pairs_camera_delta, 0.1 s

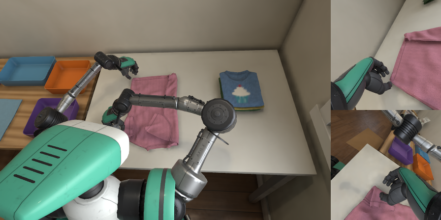R -208 80 921, 18 55 81, -97 -3 24, 27, tips 15 26 124, 21 68 125, 4 68 125, -12 68 122, -28 71 109. L -173 -183 1100, 7 48 87, -63 70 -34, 22, tips 15 -28 125, 21 -65 125, 4 -66 126, -13 -66 121, -28 -68 109. Base. Camera 1642, -9 -54 -84

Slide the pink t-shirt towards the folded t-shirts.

R: position x=-2 y=+3 z=+5 rotation rx=+0.1 ry=+0.7 rz=+0.1 grip=-1 thumb thumb_x=+0 thumb_y=+0 thumb_z=+0 index index_x=+0 index_y=+0 index_z=+0 middle middle_x=+0 middle_y=+0 middle_z=+0 ring ring_x=+0 ring_y=+0 ring_z=+0 little little_x=+0 little_y=+0 little_z=+0 | L: position x=-2 y=+0 z=+0 rotation rx=+0.8 ry=+5.1 rz=+7.9 grip=-1 thumb thumb_x=+0 thumb_y=+0 thumb_z=+0 index index_x=+0 index_y=+0 index_z=+0 middle middle_x=+0 middle_y=+0 middle_z=+0 ring ring_x=+0 ring_y=+0 ring_z=+0 little little_x=+0 little_y=+0 little_z=+0 | base forward=+0 left=+0 turn_left=+0.0
